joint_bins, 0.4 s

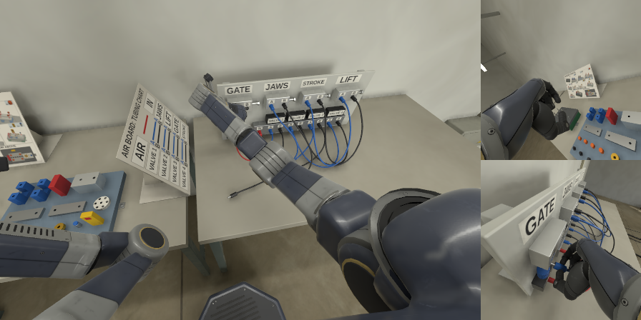R joints -4 67 -30 32 -16 -93 123, 713 -223 1010, 41 -6 -91, -16 -99 0, 3, tips 17 33 107, 18 57 107, 7 46 62, -10 44 55, -23 42 51. L joints -15 48 46 125 -22 -82 -25, 481 420 1208, 47 33 -82, -67 -47 -57, 9, tips 17 -30 106, 18 -65 108, 7 -43 74, -10 -40 66, -21 -39 59. Torso joints 658. Base. Head -20 50. Camera 108 -26 1514, 60 -22 -77, -34 -94 0

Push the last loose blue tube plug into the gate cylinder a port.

129 128 128 131 128 125 126 0 129 133 125 129 125 126 128 128 128 128 128 128 128 128 128 128 128 128 128 128 128 128 24 128 128 128 128 128 128 128 128 128 128 128 128 128 128 128 128 128 128 128 128 128
